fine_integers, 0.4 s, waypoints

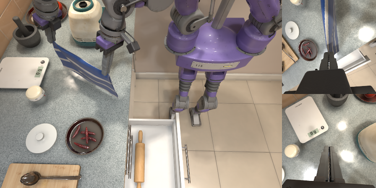R 160 -711 605, -15 -36 -92, -83 55 -8, 3. L 308 -486 605, 17 -27 -95, -80 53 -29, 2. Camera 679 -350 1090, -51 -3 -86, -3 100 -2
15993,-71111,60490,13071,-24954,3635,250,30771,-48615,60454,-14279,27244,-5004,175

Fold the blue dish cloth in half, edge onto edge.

13104,-69038,60465,9320,-26237,3625,530,33216,-51169,60375,-10175,28113,-7014,0
